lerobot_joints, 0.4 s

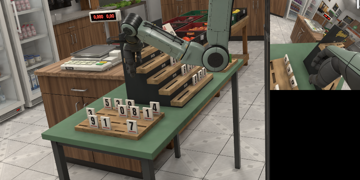R joints -3 0 123 -39 -106 58, 489 -95 973, 2 -3 -100, 32 -95 3, 28, tips 19 32 149, 31 80 150, 9 79 149, -13 49 79. Torso joints 739. Base. Camera 19 1319 1391, 30 -90 -32, -95 -27 -13
{"j1.pos": -3.4, "j2.pos": 0.0, "j3.pos": 122.6, "j4.pos": -38.7, "j5.pos": -105.6, "j6.pos": 58.4, "grip.pos": 24, "thumb_x.pos": 19.0, "thumb_y.pos": 32.4, "thumb_z.pos": 148.5, "index_x.pos": 31.1, "index_y.pos": 79.6, "index_z.pos": 150.1, "middle_x.pos": 8.5, "middle_y.pos": 79.4, "middle_z.pos": 149.5, "ring_x.pos": -13.2, "ring_y.pos": 48.6, "ring_z.pos": 79.5, "t1.pos": 739.4, "forward.pos": 0.0, "left.pos": 0.0, "turn_left.pos": 0.0}

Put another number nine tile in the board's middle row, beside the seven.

{"j1.pos": -11.9, "j2.pos": 7.6, "j3.pos": 108.2, "j4.pos": -40.4, "j5.pos": -108.9, "j6.pos": 73.3, "grip.pos": 24, "thumb_x.pos": 19.1, "thumb_y.pos": 32.2, "thumb_z.pos": 148.6, "index_x.pos": 31.0, "index_y.pos": 79.6, "index_z.pos": 150.1, "middle_x.pos": 8.5, "middle_y.pos": 79.4, "middle_z.pos": 149.5, "ring_x.pos": -13.2, "ring_y.pos": 48.6, "ring_z.pos": 79.6, "t1.pos": 739.4, "forward.pos": 0.0, "left.pos": 0.1, "turn_left.pos": 0.0}
